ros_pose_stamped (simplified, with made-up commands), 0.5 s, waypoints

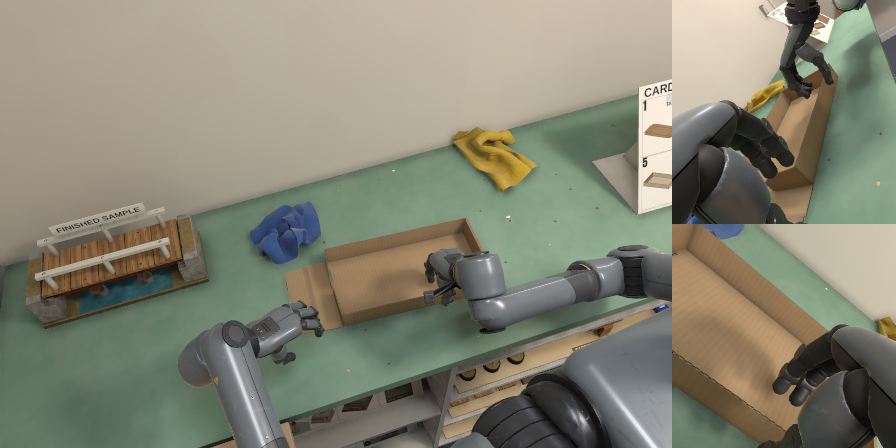R 452 91 60, 0 0 -100, 99 -16 0, 42, tips 16 17 124, 26 76 125, 6 76 125, -15 76 121. L 430 401 109, 12 -31 -94, -32 88 -34, 51, tips 17 -13 123, 27 -80 125, 6 -80 124, -16 -80 121. Camera -50 464 1027, 60 -19 -77, -38 -92 -7
right_pose: {position: {x: 0.4516, y: 0.0909, z: 0.0603}, orientation: {x: -0.762, y: -0.648, z: 0.001, w: 0.001}}
right_gripper: {position: 0.0422}
right_thumb: {thumb_x: 0.0163, thumb_y: 0.0172, thumb_z: 0.1239}
right_index: {index_x: 0.0262, index_y: 0.0758, index_z: 0.1250}
right_middle: {middle_x: 0.0056, middle_y: 0.0761, middle_z: 0.1247}
right_ring: {ring_x: -0.0152, ring_y: 0.0761, ring_z: 0.1211}
left_pose: {position: {x: 0.4298, y: 0.4014, z: 0.1088}, orientation: {x: -0.173, y: 0.970, z: -0.168, w: 0.032}}
left_gripper: {position: 0.0506}
left_thumb: {thumb_x: 0.0170, thumb_y: -0.0128, thumb_z: 0.1234}
left_index: {index_x: 0.0265, index_y: -0.0797, index_z: 0.1248}
left_middle: {middle_x: 0.0056, middle_y: -0.0802, middle_z: 0.1244}
left_ring: {ring_x: -0.0155, ring_y: -0.0799, ring_z: 0.1214}

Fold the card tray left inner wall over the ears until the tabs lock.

right_pose: {position: {x: 0.4495, y: 0.0885, z: 0.0224}, orientation: {x: -0.756, y: -0.654, z: 0.002, w: 0.001}}
right_gripper: {position: 0.0425}
right_thumb: {thumb_x: 0.0164, thumb_y: 0.0172, thumb_z: 0.1239}
right_index: {index_x: 0.0266, index_y: 0.0757, index_z: 0.1250}
right_middle: {middle_x: 0.0056, middle_y: 0.0768, middle_z: 0.1246}
right_ring: {ring_x: -0.0149, ring_y: 0.0756, ring_z: 0.1211}
left_pose: {position: {x: 0.4295, y: 0.4016, z: 0.1088}, orientation: {x: -0.173, y: 0.970, z: -0.168, w: 0.032}}
left_thumb: {thumb_x: 0.0170, thumb_y: -0.0128, thumb_z: 0.1235}
left_index: {index_x: 0.0266, index_y: -0.0799, index_z: 0.1248}
left_middle: {middle_x: 0.0056, middle_y: -0.0809, middle_z: 0.1244}
left_ring: {ring_x: -0.0159, ring_y: -0.0801, ring_z: 0.1214}
